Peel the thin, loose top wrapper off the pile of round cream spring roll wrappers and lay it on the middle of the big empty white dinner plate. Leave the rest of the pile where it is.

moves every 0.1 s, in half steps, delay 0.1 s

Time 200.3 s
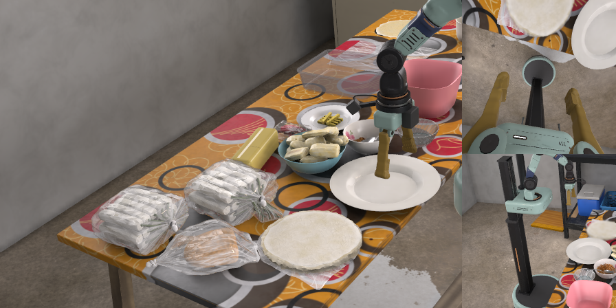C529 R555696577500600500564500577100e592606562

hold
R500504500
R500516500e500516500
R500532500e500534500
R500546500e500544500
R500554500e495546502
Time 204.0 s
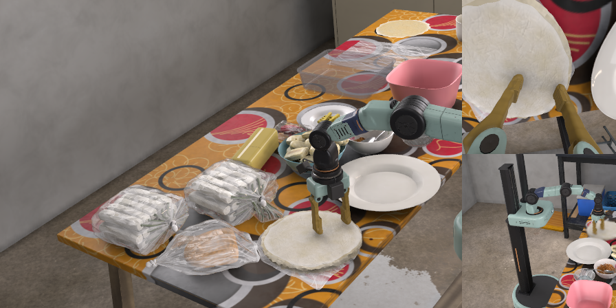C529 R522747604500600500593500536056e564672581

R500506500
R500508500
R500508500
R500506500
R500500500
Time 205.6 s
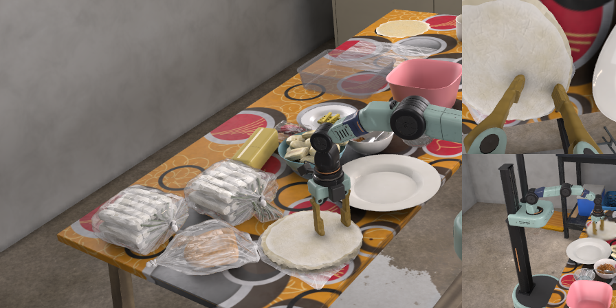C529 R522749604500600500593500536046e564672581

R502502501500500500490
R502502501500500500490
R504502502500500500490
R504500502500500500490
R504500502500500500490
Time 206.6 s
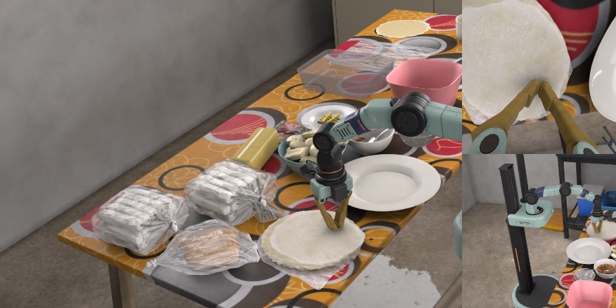C529 R524749605500600500593500536000e565671581

hold
R502500501
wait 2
R500494500500500500540
R498488499500500500540
R496488498500498500540
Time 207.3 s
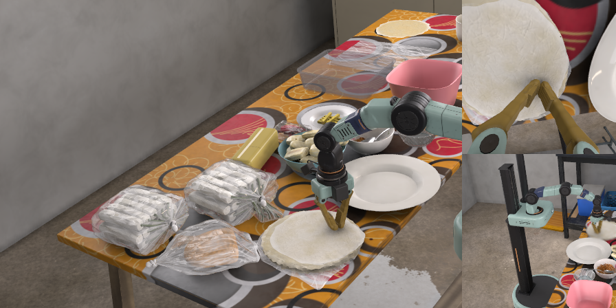C529 R524749605500600500593500536000e565670582

R493494497500498500540
R491500496500498500540
R491502496500500500520
hold
hold
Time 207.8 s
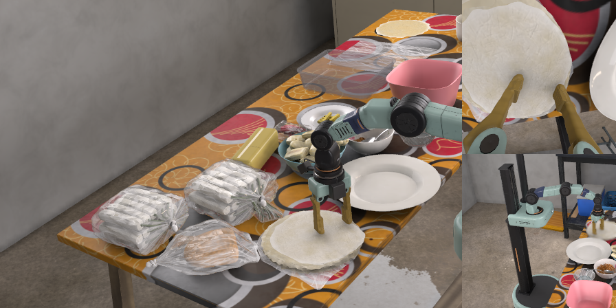C529 R522748604500600500593500537057e564671581

hold
R500502500
R500506500
R500508500
R500506500
R500506500
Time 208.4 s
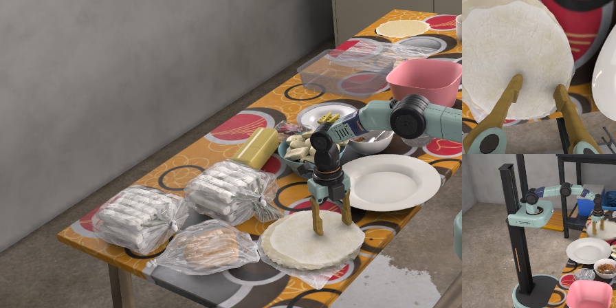C529 R522748604500600500593500537057e564672581

R500506500
R500500500
hold
hold
hold
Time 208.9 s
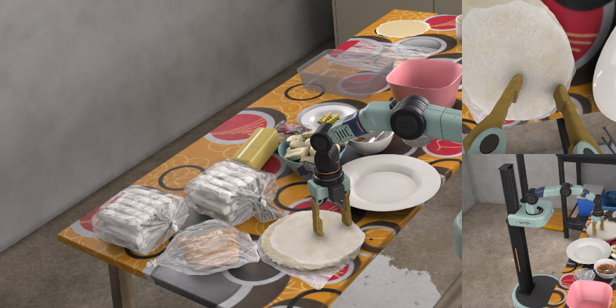C529 R522749604500600500593500537057e564672581

hold
hold
hold
R500502500
hold
hold
hold
hold
hold
R500502500500500500494
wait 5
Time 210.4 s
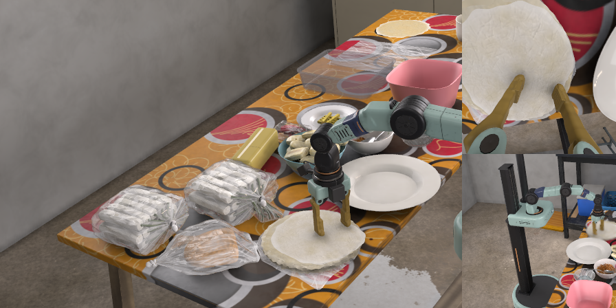C529 R522749604500600500593500537051e564672581

R500502500498500499495
hold
R500502500500500500500
hold
R500502500500500500495
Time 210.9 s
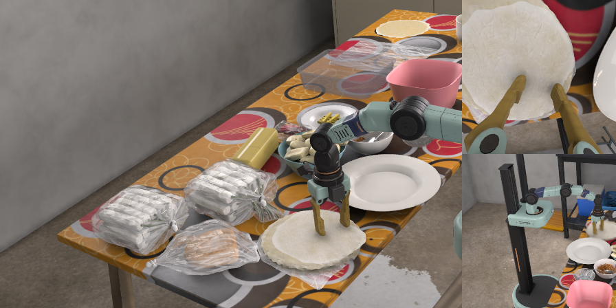C529 R522749604500600500593500537046e564673581

hold
hold
hold
R499502502500500500493
hold
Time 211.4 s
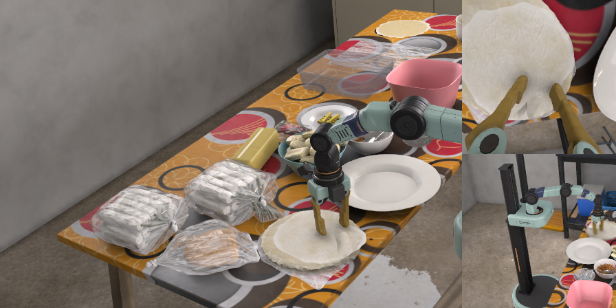C529 R522749604500600500593500537037e564673581

hold
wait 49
R502502501500500500494
R504502502500500500490
hold
R504502502500500500490
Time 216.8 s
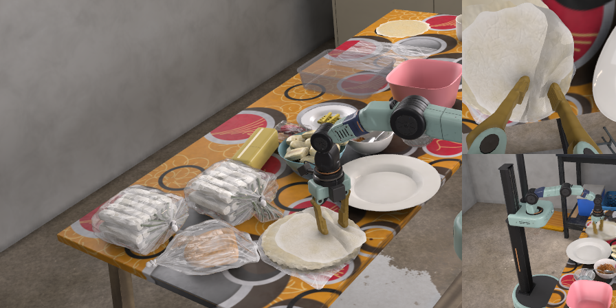C529 R522749604500600500593500537035e564672581

R504502502
R504502502500500500490
hold
R504500502500500500492
R504500502500500500493
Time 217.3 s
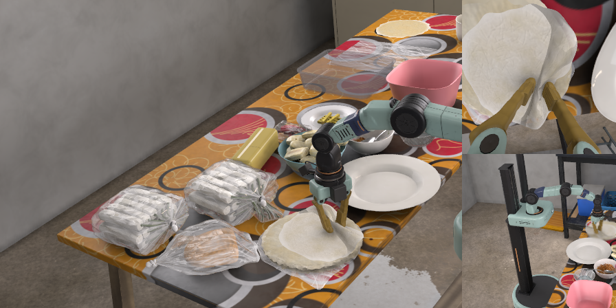C529 R523749605500600500593500537010e564671581

R504502502500500500495
hold
R502500501
R502500501
hold
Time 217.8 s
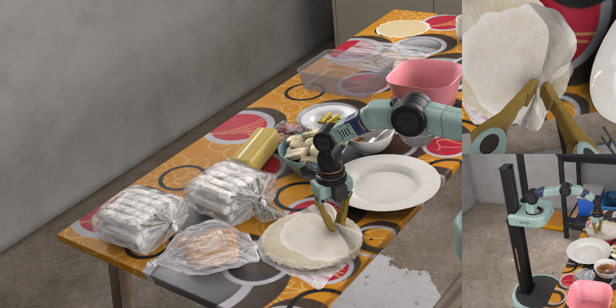C529 R524750605500600500593500537002e564671581

hold
hold
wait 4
R506474505504496497500
R514448513508492493500
R529432523511488486500
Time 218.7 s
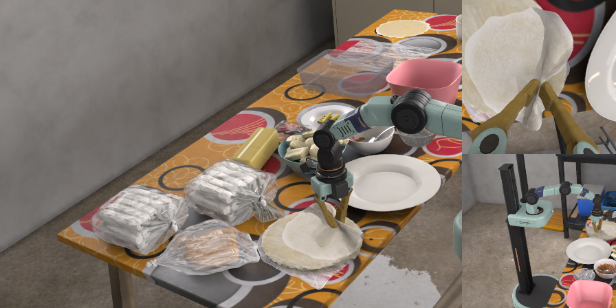C529 R525746606501600502592498539001e565669581

R542432533513484482500
R551442547515480478500
R554458557514476476500
R555474569514474476500
R556484576513476477500
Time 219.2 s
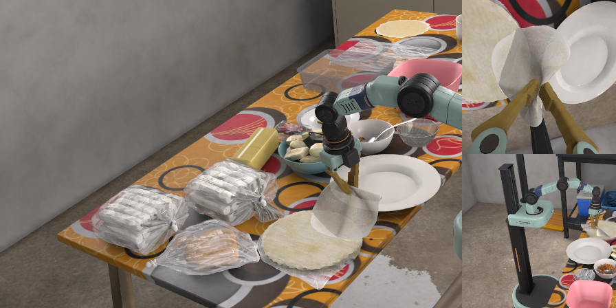C529 R536731617516598515582478553001e568661581

R551492578510478478500
R543496572510480480500
R527498546506488487500
hold
R501500503
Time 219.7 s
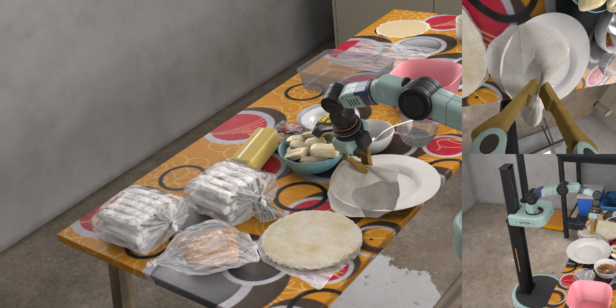C529 R547729633527593525569463563001e570666587

hold
R500502500500498500500
hold
hold
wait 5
R518512518505500494500
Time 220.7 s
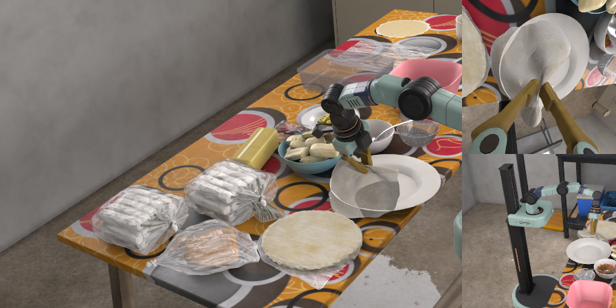C529 R547730633527593525568463563001e570666587

R538526536511500487500
R547536545512500488500
R546540547511498490500
R543542541509498491500
R536542535508500493500
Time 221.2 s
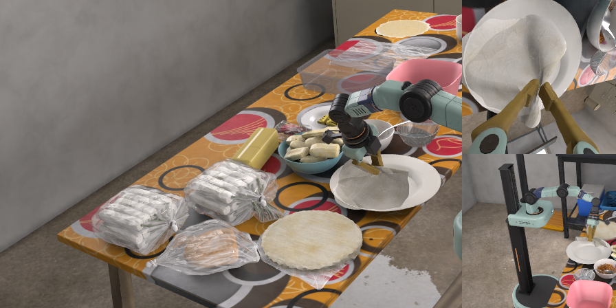C529 R556736642534588532565453560001e571669590

R531538528507500495500
R523532522504500495500
R513520511
hold
R500500500
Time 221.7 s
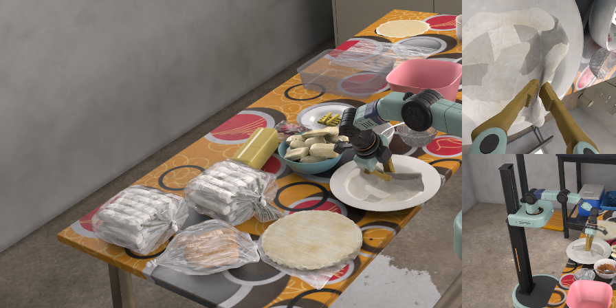C529 R563746648539585535562448558001e573676594

hold
R500500500500500500534
hold
hold
hold
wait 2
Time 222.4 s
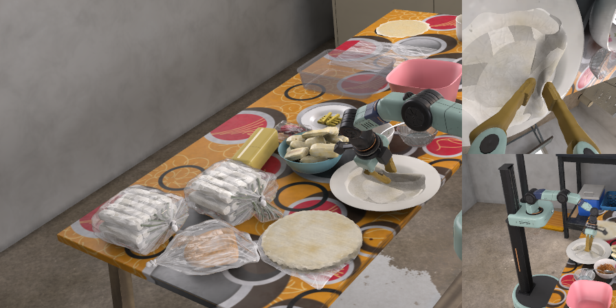C529 R563746648538585536562448558026e573676594

hold
hold
R500496500500500500506
R498478499
R495456496500500500520
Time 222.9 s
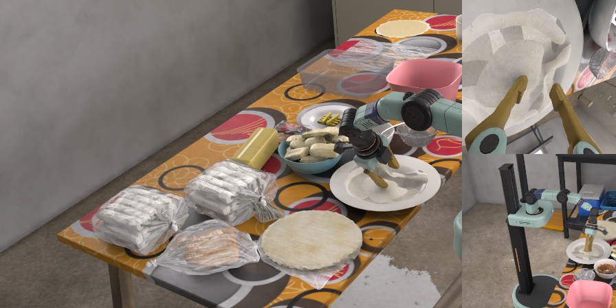C529 R563745648539585536562448558042e573675594

R489434490498500504500
R484422483495500506528
R479422479489500513500
R476428477485500517524
R476438477481500522500
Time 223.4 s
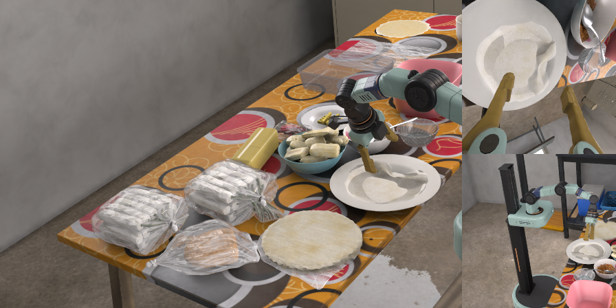C529 R558726644532589532565455561089e574664591

R477450478481500522500
R486470487489500514500
R495490496
hold
hold
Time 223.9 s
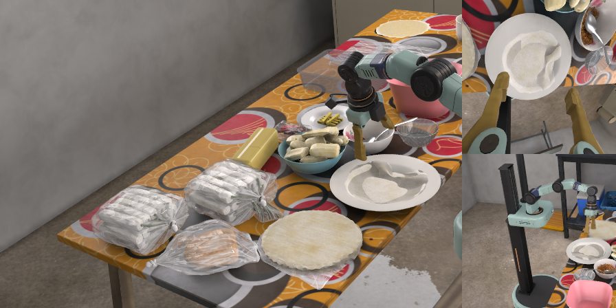C529 R554717641520595522570470565100e577658591

R500500500
hold
hold
hold
hold
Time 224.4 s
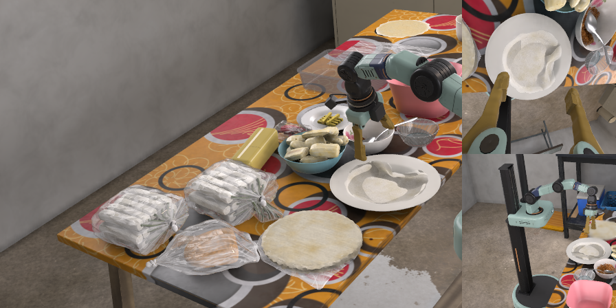C529 R554717641520595522570470565100e577658591

hold
hold
hold
hold
hold
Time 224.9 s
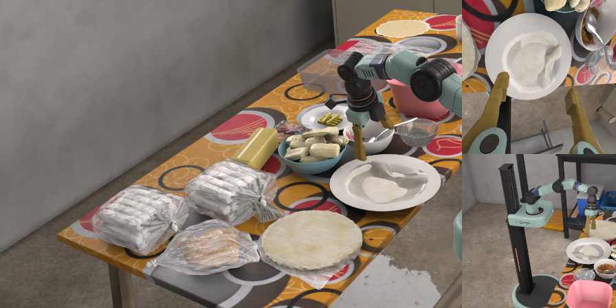C529 R554717641520595522570470565100e577658591

done
